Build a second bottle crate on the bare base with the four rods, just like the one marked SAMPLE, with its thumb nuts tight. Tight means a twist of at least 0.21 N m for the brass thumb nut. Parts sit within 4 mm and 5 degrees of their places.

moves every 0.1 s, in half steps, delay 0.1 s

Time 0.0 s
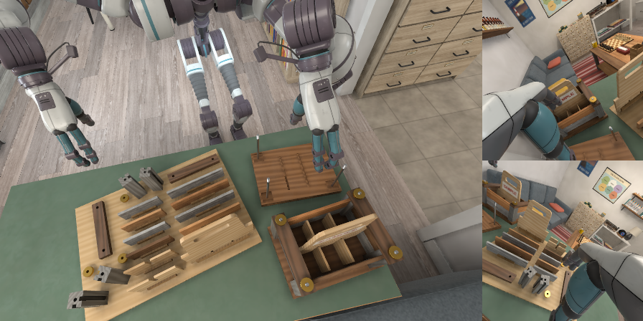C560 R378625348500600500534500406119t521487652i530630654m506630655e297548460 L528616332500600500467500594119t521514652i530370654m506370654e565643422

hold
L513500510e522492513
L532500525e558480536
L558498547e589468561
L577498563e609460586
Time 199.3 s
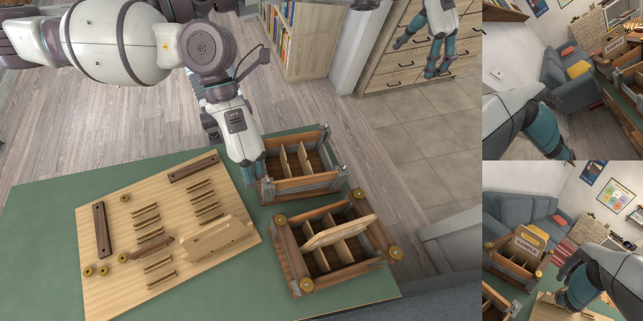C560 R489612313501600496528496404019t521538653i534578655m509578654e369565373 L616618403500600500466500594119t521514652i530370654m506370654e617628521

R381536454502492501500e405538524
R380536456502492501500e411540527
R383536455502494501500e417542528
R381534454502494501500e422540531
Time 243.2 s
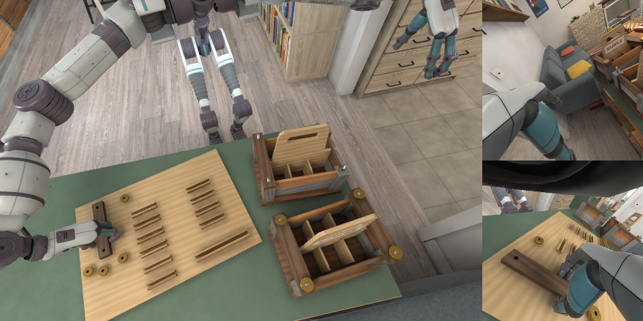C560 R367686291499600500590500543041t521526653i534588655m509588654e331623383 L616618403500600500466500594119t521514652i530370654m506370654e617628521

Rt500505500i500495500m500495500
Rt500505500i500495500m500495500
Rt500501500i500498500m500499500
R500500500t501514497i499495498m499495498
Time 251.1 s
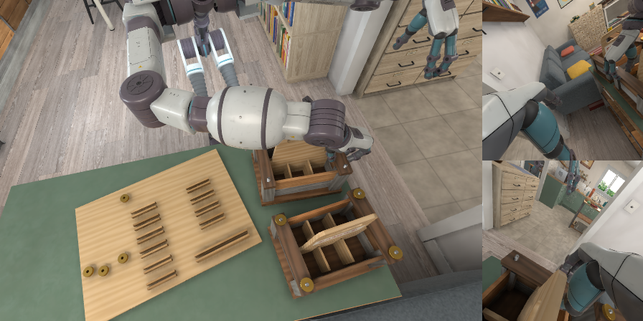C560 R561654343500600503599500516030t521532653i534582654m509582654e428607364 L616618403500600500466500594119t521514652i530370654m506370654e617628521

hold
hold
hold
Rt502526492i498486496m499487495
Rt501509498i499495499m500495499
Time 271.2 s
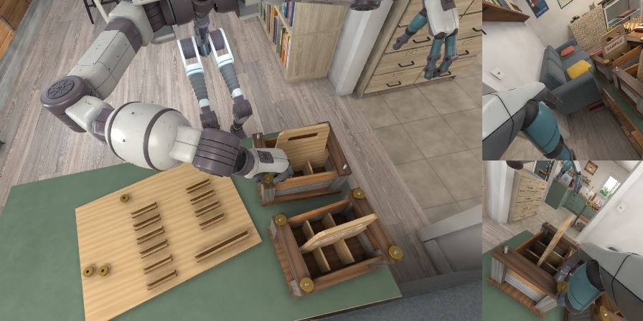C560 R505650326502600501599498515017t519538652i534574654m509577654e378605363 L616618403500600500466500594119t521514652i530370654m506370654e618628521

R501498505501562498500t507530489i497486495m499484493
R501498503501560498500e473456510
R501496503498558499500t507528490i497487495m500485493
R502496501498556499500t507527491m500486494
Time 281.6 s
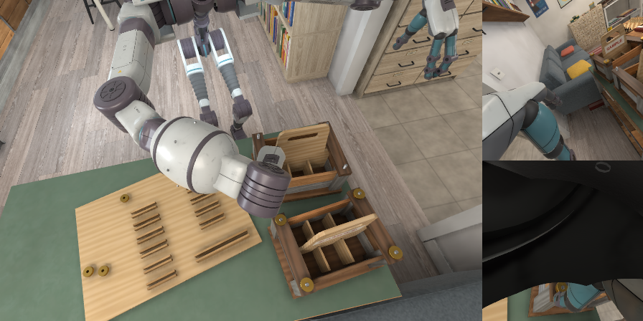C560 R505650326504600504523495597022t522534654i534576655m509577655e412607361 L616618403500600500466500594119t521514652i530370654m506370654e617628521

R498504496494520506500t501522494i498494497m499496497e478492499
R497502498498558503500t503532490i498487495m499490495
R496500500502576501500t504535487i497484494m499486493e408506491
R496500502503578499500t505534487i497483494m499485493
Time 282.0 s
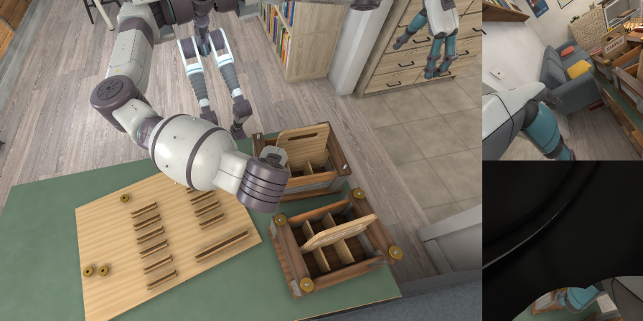C560 R505650325500600501544499590018t520538653i534576654m509577654e410606361 L616618403500600500466500594119t521514652i530370654m506370654e618628522

R497498505502578497500e393502501
R499498506502578497500t506533488
R499498506502578497500t506532488
R500498507501578494500e411484511
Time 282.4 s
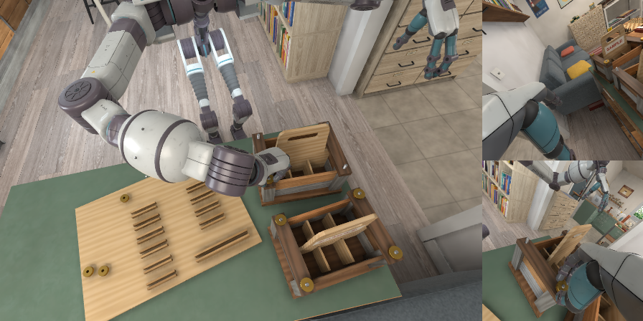C560 R505650325500600501586499550017t519539653i534576654m508576654e389606361 L616618403500600500466500594119t521514652i530370654m506370654e618628522

R500498507501574494500t507530489i497485494m500487494
R500498507500572496500e436462514
R502498508501568498500t507529490i498486495m500488495
R502498508501564498500
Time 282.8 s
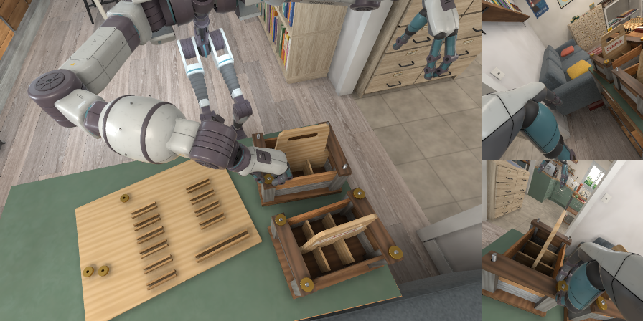C560 R505650326502600500600498497017t519538653i534576654m509576654e374600364 L616618403500600500466500594119t521514652i530370654m506370654e618628521

R501498505501562498500e480448511
R502498504498560499500t507528490 Le500498500
R503496502498560499500
R504496500498562499500
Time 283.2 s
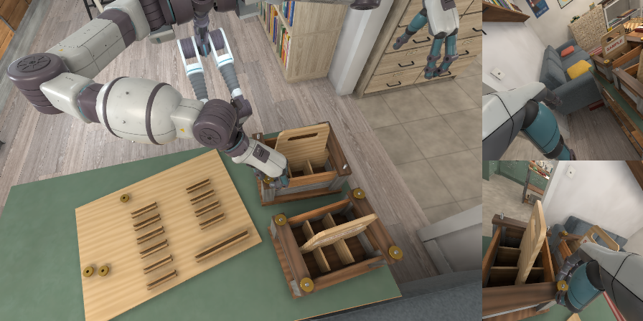C560 R505650326503600500588498452017t520539653i535576654m509577654e369590366 L616618403500600500466500594119t521514652i530370654m506370654e617627522

R505496499498568499500e528464500
R505494499497572498500
R505494499496576500500e549470496
R504494500497578501500
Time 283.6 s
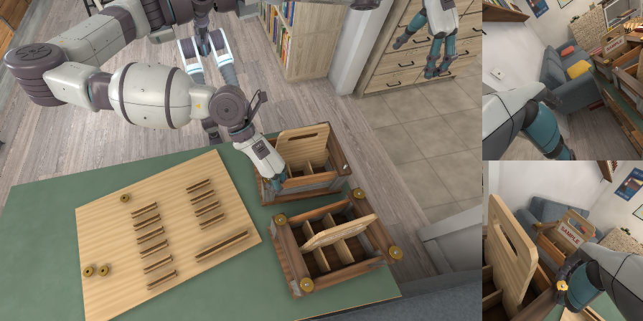C560 R505650325503600498553497415017t521538653i535576654m509576654e374584366 L616618403500600500466500594119t521514652i530370654m506370654e618628522

R504496500499578502500e577474494
R503496502501578503500t505524492i497488496m499490496
R502496504501580503500t502510498i499495499m500496499e590482497
R504496505500578504500t500499500i500499500m501500500
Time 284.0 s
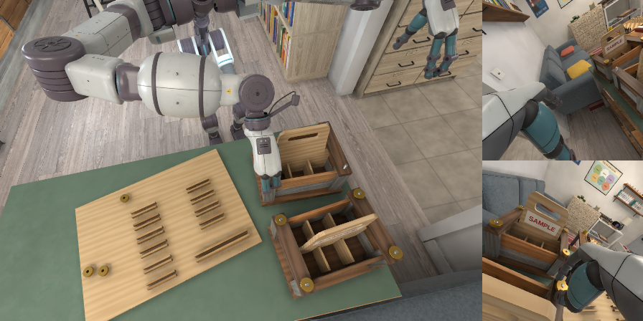C560 R505650326502600498497498400017t522538653i535576654m508576654e388579364 L616618403500600500466500594119t521514652i530370654m506370654e618628521

R505498503502552504500i500500499m500501500
R504502500503520502500i500500499
R502502501503504502500t500499500i500500499m500500499
Rt500498500i500502500m500501499
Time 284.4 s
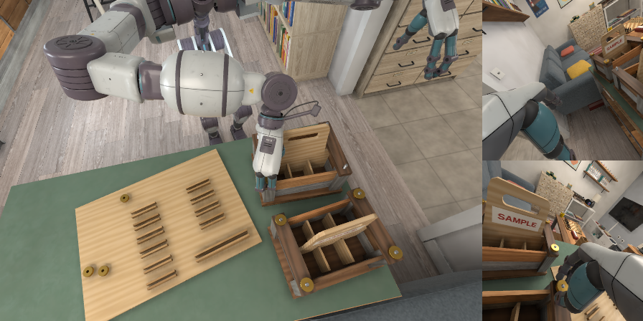C560 R505650326500600499467499406021t521537653i535578654m508578654e400579364 L616618403500600500466500594119t521514652i530370654m506370654e618628522

R502502501t500494499i499506500m500505499
Rt500491500i499510500m500510500
Ri498510500m501511500
Ri499505500m501507500
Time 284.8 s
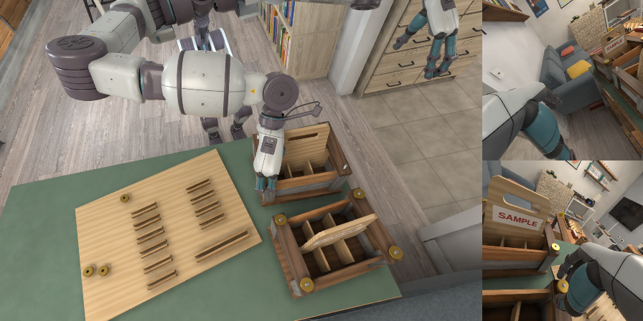C560 R506650326499600500467500406035t521530653i535586654m509586654e401579364 L616618403500600500466500594119t521514652i530370654m506370654e618628522

R500500500500498500500m500501500
R499498502498466499500e467494502
R497498501497426501500
R493494500496404500500e398504505
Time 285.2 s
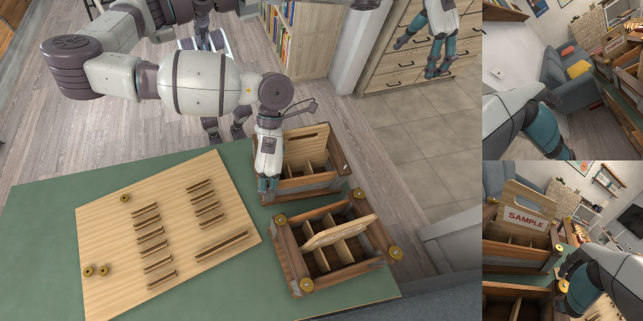C560 R506650326499600499484499401041t521527653i534589654m509589654e399579364 L616618403500600500466500594119t521514652i530370654m506370654e618628522

R493494500497400498500
R495494497498404496500e403526508
R497500494499412495500
R500498493499422495500e438528508
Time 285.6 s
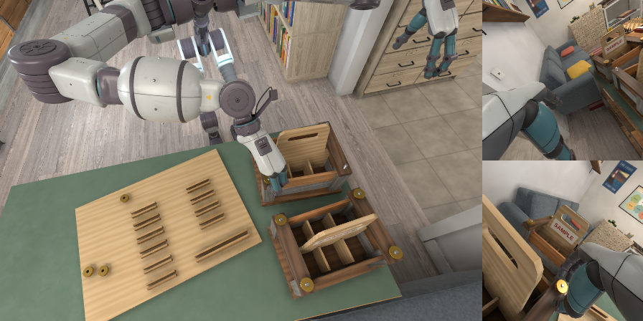C560 R505649326500600496553497416041t521527653i534589654m509589654e379581365 L616618403500600500466500594119t521514652i530370654m506370654e617628522

R500498493500428496500
R502498497502432497500
R501502498504434498500
R503502499503436499500
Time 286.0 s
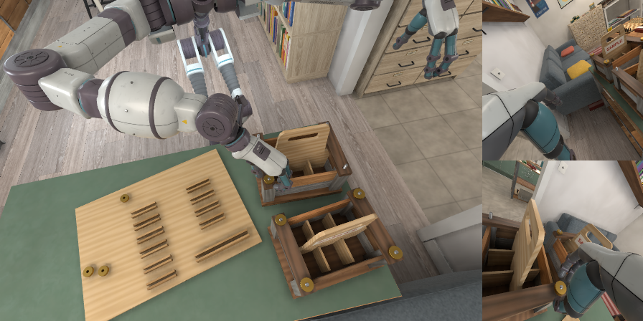C560 R505649325503600496589496455041t521527653i534589654m509589654e370587366 L616618403500600500466500594119t521514652i530370654m506370654e618628522

R500502500501436498500e511574488
R501502503502432497500
R498504503504428498500
R501500503503422499500e558542487
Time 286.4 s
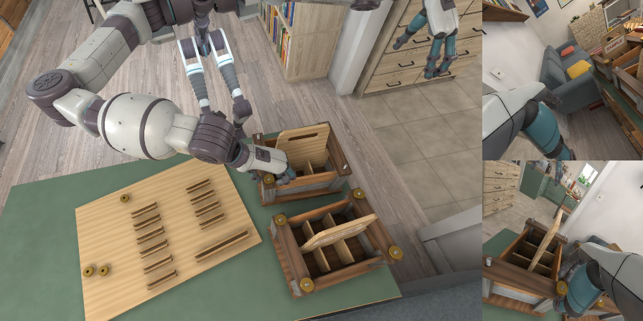C560 R505650325505600499600495503041t521527653i534589654m509589654e372601364 L616618403500600500466500594119t521514652i530370654m506370654e618628521

R501502503501416498500
R503500502501410498500t500502500e599522485
R503504499502404501500t500506500i500496500m500496500
R503502499499400502500t500509500i500493500m500492500e633496494
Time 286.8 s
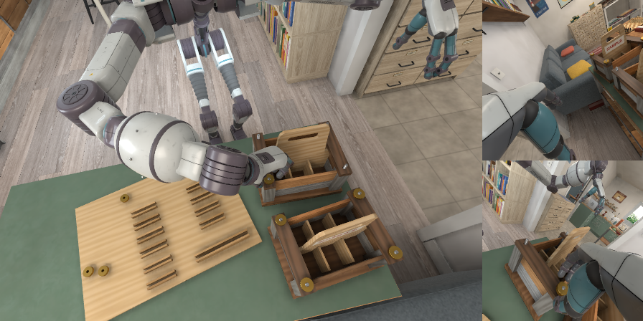C560 R505650326506600502578494563040t521528653i534589654m509589654e386609361 L616618403500600500466500594119t521514652i530370654m506370654e618628522

R503502499500400504500t500511500i500490500m500490500
R503496499499408506500t500504500i500489500m500489500
R503500499496442507500t500500499i500499500m500501500
R501504498493484508500t501507497i499501499m500500499
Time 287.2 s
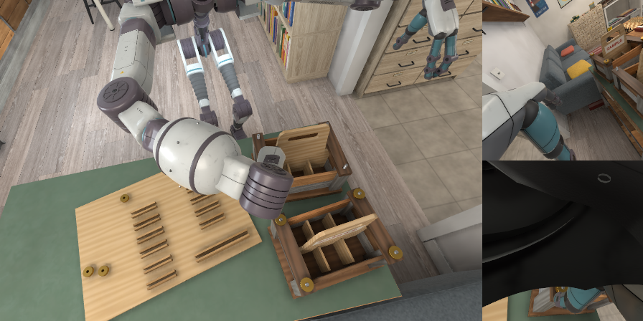C560 R505650325504600504521495598023t521534654i534577654m509578654e413608361 L616618403500600500466500594119t521514652i530370654m506370654e618628521

R497504498494528506500t502521494i499497498m500496497e471492495
R497502501498562503500t502523493i499492497m499492496
R498498503502576501500t503523492i499490497m499491496
R497496505503578499500t504525491i498489497m499490496e397508498
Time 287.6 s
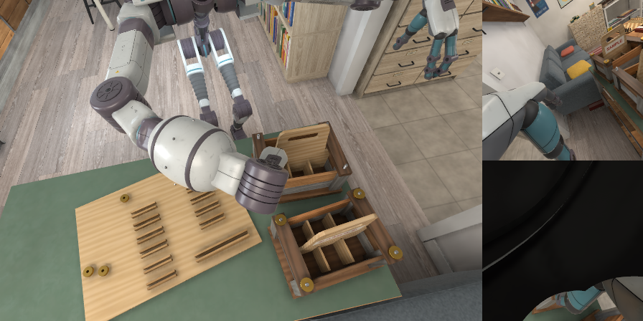C560 R505651325500600500546500589019t520539652i534579653m508579653e409607361 L616618403500600500466500594119t521514652i530370654m506370654e618628521

R499496506502578497500t505528489i498488496m500488495
R500496507503578495500t505527490e398496505
R500496507503576495500t505530489i498486496m500487495
R502496508501576494500
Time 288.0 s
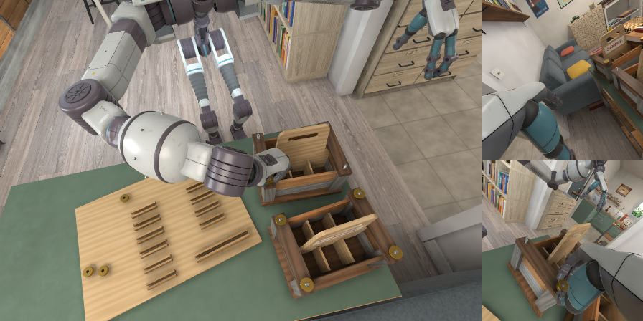C560 R504651325501600501587499549018t520540652i534578653m508578653e389608361 L616618403500600500466500594119t521514652i530370654m506370654e618628522

R502496508500574496500t506530489e423476513
R502496508500572496500
R505496507500568496500e454456512
R503496506501564498500e468450511
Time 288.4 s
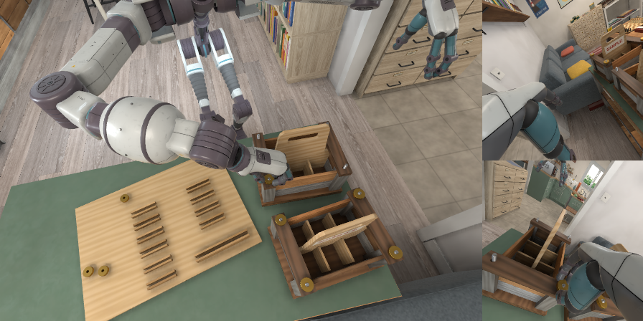C560 R504651325503600501600497495017t520540652i534577654m508578653e373602364 L616618403500600500466500594119t521514652i530370654m506370654e618628522

R504496505500562500500
R505496503498560499500
R504496500498562499500
R505496499498564499500e515462502
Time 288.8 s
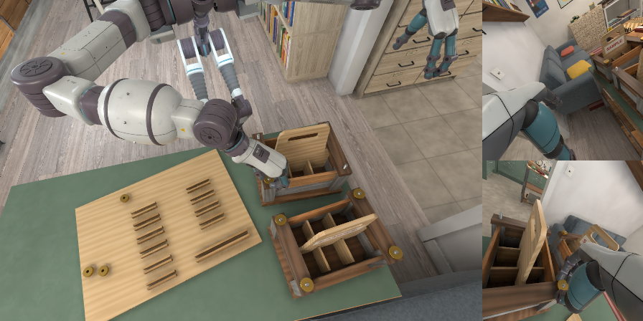C560 R505651326502600500587498451017t521540652i534578654m508578653e369592366 L616618403500600500466500594119t521514652i530370654m506370654e618628522

R506494497497568498500
R506492497497574498500
R504494498497576501500e557472494
R503494499497578501500
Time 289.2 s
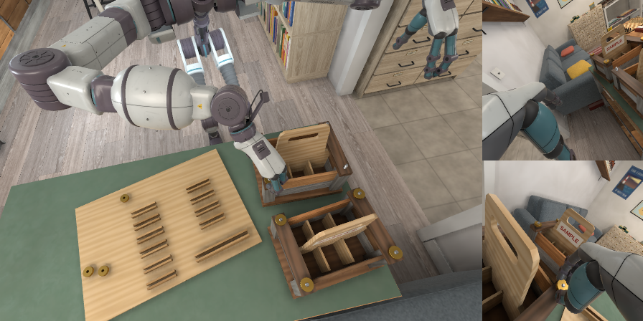C560 R505651325503600498551497414017t522540652i534578654m508577653e374587365 L616618403500600500466500594119t521514652i530370654m506370654e618628522

R502494501499578502500e577474494
R502496501501578503500t503523492i498489496m500491496
R501494503500578504500t501508498i499496499m500497499e590482497
R502494504500574504500t500499500i500499500m500501500
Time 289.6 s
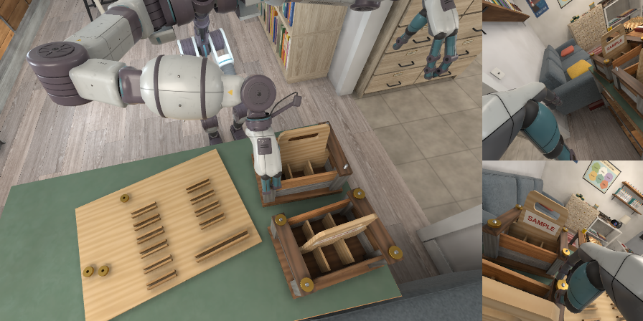C560 R505651326502600498495498400017t522540652i534578654m508577653e389582364 L616618403500600500466500594119t521514652i530370654m506370654e618628521

R502498501502546504500i499500500
R500500500503518502500t499499500
R500500500t500499500i499500500m500500499
Rt500497500i500502500m500502500
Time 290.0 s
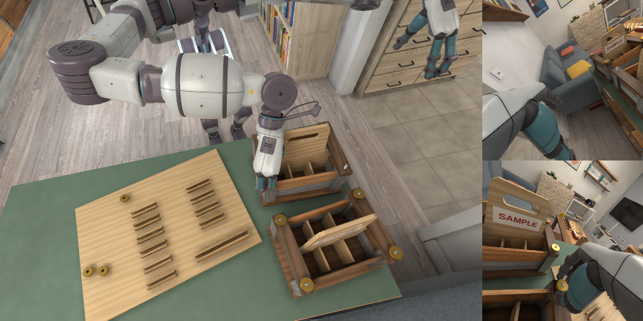C560 R506650326500600499467500406022t522538653i534580655m508579653e400582363 L616618403500600500466500594119t521514652i530370654m506370654e618628521

Rt500491500i500507499m500508500
Rt500490500i500510499m501511501
Rt499493501m501508501
R500500500500490500500i500502501m501502501
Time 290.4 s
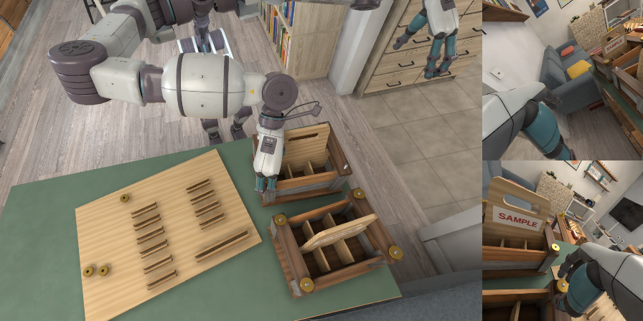C560 R506650326500600499467499406039t522529653i534588654m509588654e401582363 L616618403500600500466500594119t521514652i530370654m506370654e618628522

R500500500500454500500e452492502
R497498501497418501500
R493494500496402500500e395510506
R494496499497402498500
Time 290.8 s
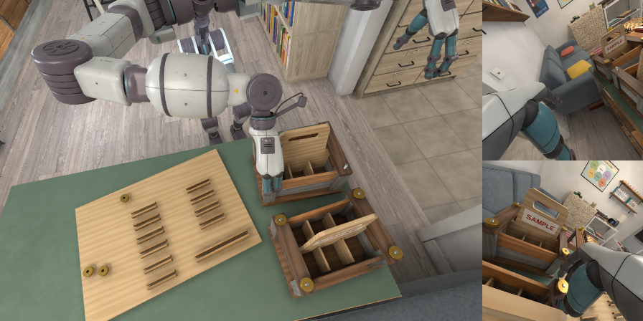C560 R506650326498600498509498400041t521528654i534589655m509589654e392581364 L616618403500600500466500594119t521514652i530370654m506370654e618628522

R496496495498408496500e409524510
R499498495499414495500
R500496493500422496500
R500500493502430497500e463526504
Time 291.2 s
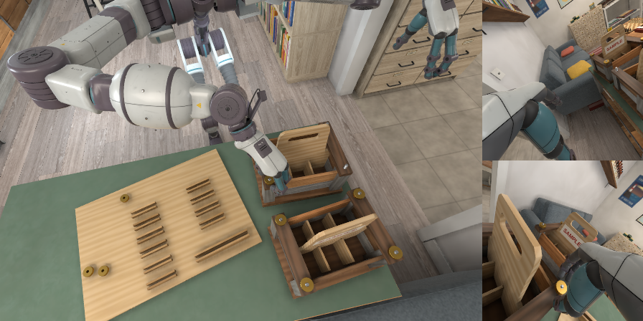C560 R505649325501600495569496428040t521528654i534588655m509588654e374585365 L616618403500600500466500594119t521514652i530370654m506370654e617627522

R500500496502434497500
R501500498502434497500
R502500501504434498500
R502502501504434498500e515572490
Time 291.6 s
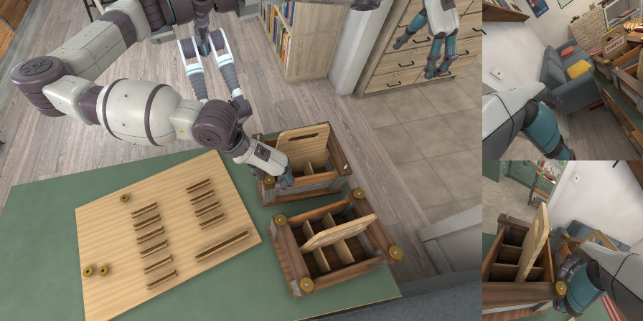C560 R505649325503600497595496470040t521528654i534588655m509588654e370592365 L616618403500600500466500594119t521514652i530370654m506370654e618628521

R501502503503430499500e536594486
R501504503501426498500
R501504503502418497500
R501500503501412498500
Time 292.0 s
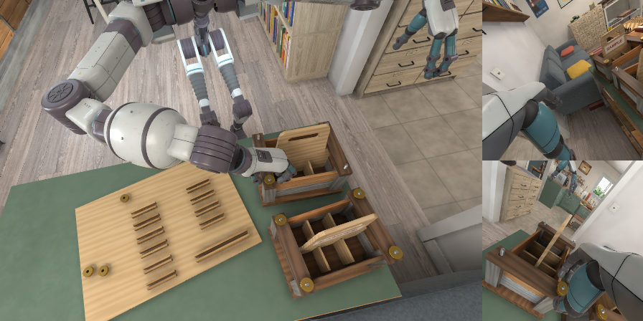C560 R505650325505600499597495524040t521528654i534588655m509588654e376608363 L616618403500600500466500594119t521514652i530370654m506370654e618628522

R502502501502406501500t500505500i500496500m500497500
R503502499501404503500t500508500i500492500m500493500e628496491
R503502499501402503500t500511500i500490500m500490500
R503498499500400504500t500512500i500489500m500489500
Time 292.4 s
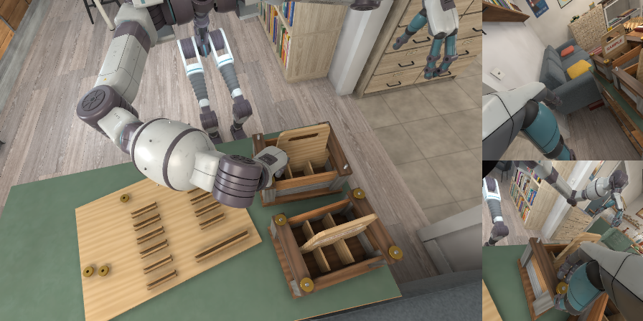C560 R505650325506600503559495581031t521533654i534583655m509584655e397613361 L616618403500600500466500594119t521514652i530370654m506370654e618628521

R504500500499418506500t500499500i500494500m500495500e618472513
R504502500495458509500t500503499i500499500m500499500
R500504500493504508500t500515495i499496498m499496498
R497504498495544504500t501527492i498491496m499491496
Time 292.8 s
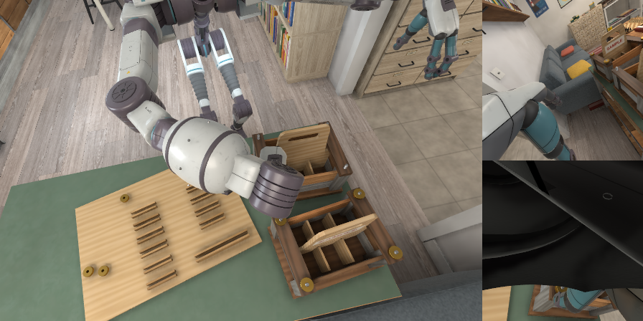C560 R506650325502600502517498598023t522534654i534576655m509578655e418609362 L616618403500600500466500594119t521514652i530370654m506370654e618628521

R496500500499568502500t502528491i498489496m499489495
R496498502502578501500t504530489i498487495m499487494e402512494
R498498503504578498500t507532488i497486495m499485493
R500496504502578497500t511533488i497486495
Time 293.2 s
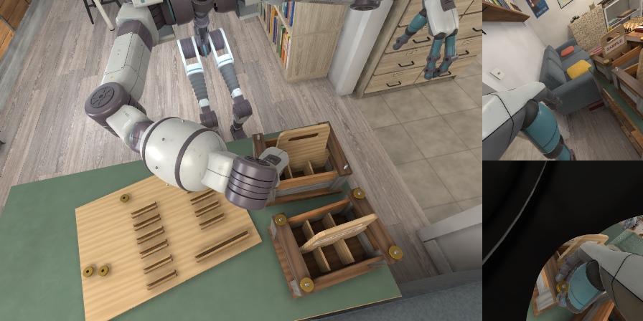C560 R505651325500600501562500578017t514538652i534574654m508577654e404611361 L616618403500600500466500594119t521514652i530370654m506370654e618628522

R499496506502578497500t515532488e399500506
R499496506503580495500t519531489
R499496506503578495500t521528491i497488496m500490496
R500496507503576495500t519525492i497485495m500497499e423476513
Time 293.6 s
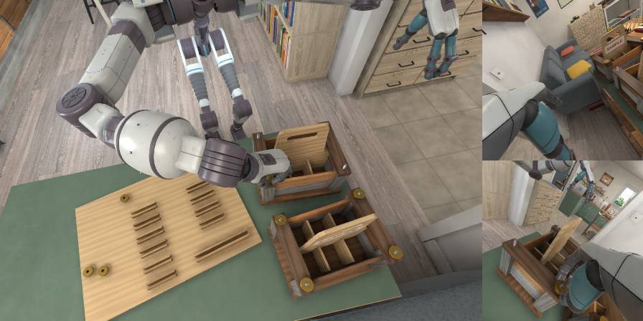C560 R505651325501600501595498531011t512542651i535576654m508570651e384611362 L616618403500600500466500594119t521514652i530370654m506370654e618628522

R504496509500572496500t517524492m501499499
R506498510499568497500t516523493m501500500
R506498510501564498500t516522493i496484494m500501500
R508498507500562500500e485460505
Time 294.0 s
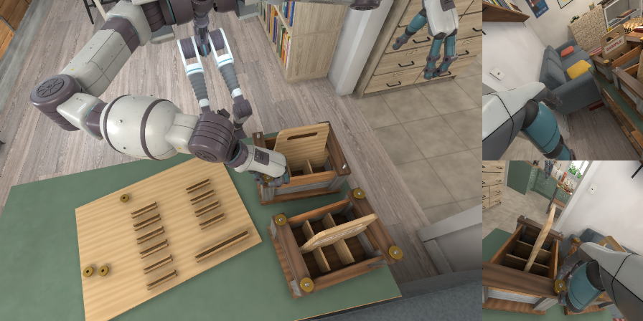C560 R504651325503600500598497479013t516540652i535577655m509570651e371605364 L615618403500600500466500594119t521514652i530370654m506370654e617628522

R509498505498562499500t516521493e496462502
R510496503498562499500m500501501e509464501
R511496502498566499500t514524492
R512494500497572498500t512527491i498483494
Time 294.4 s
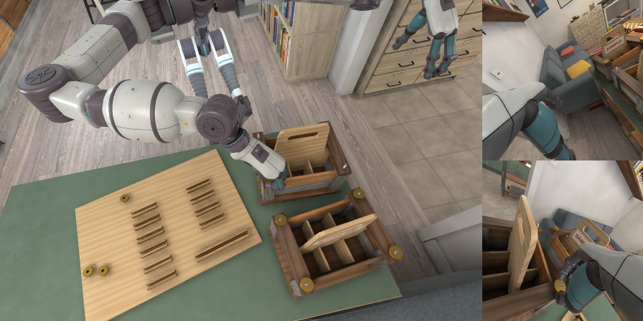C560 R504650325502600499578498437016t520538653i533578655m508570652e369597365 L616618403500600500466500594119t521514652i530370654m506370654e618628521

R510494503497574498500m500499500
R508496502497576501500t510528490i497481493m500498499e559480490
R507496504499578502500t510526491e571476490
R506496506499578502500e581476492
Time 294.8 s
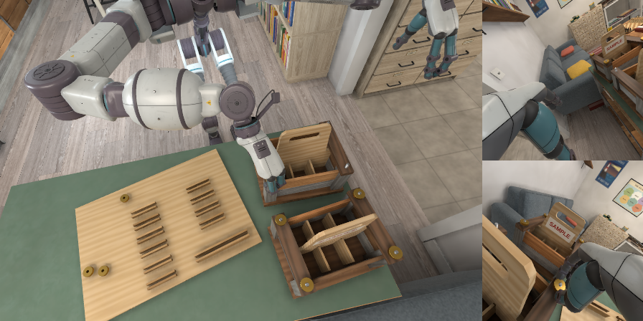C560 R505650325502600497532497405015t522539653i534579655m508570652e378594363 L616618403500600500466500594119t521514652i530370654m506370654e618628522

R506496506501578503500t505514496i498489497m501500500e587482493
R507496504501578503500t500501500i501498500m500500501e595486495
R507496504501564503500t500499500i501500500m500501500
R507498500502534504500m499501500
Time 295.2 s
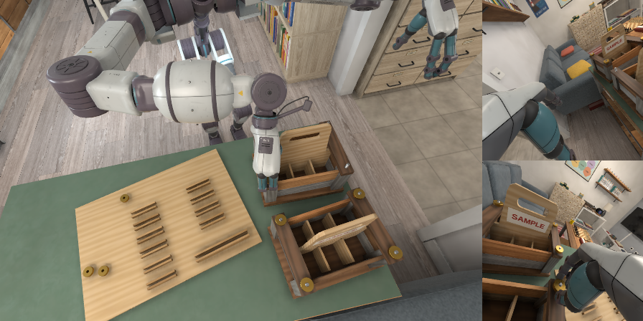C560 R505650326501600498476498403017t521538653i534580656m508571652e394591362 L616618403500600500466500594119t521514652i530370654m506370654e618628521

R504502498503510502500t501499499i500501499m500501499
Rt501499500m500501500
Rt502497500i499505500m500505500
Rt502493500i499507500m501513502
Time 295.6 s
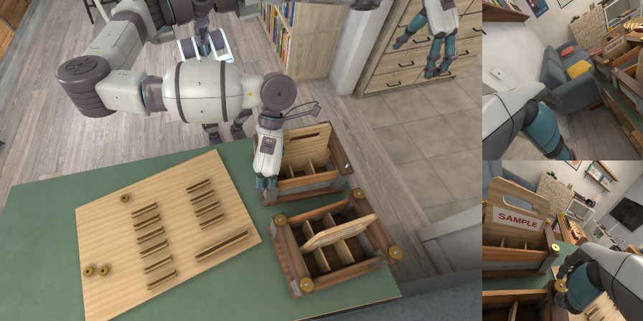C560 R506650325500600499468500405021t521536653i535581655m508572652e400591362 L616618403500600500466500594119t521514652i530370654m506370654e618628521

Rt501490500i499508500m501519502
Rt500493500i500504500m501514502
Rt499497500i500501500m500505501
R502500501500480500500
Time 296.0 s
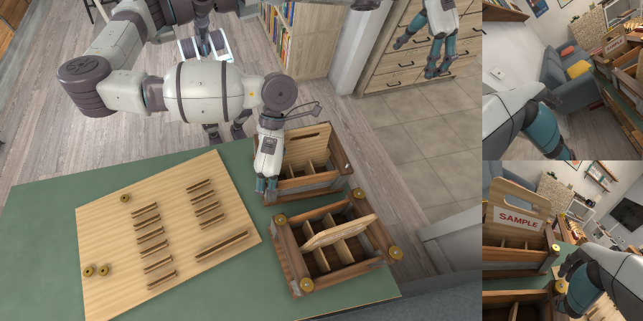C560 R506650325500600499468499405042t522527653i534589655m509590654e400591362 L616618403500600500466500594119t521514652i530370654m506370654e618628521

R505498503499444502500t500501500m500498500
R503498502497420501500e426502504
R497496501498412499500
R494496499498414496500e412512509
